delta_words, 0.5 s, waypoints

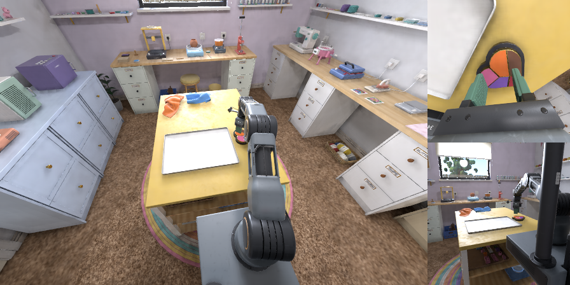R 173 628 685, 0 100 0, 57 0 82, 49. Base. Camera 701, 0 74 67, 100 0 0

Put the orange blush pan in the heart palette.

R right 45 up 67 near 35 tipaway 0 open 45 B500500500
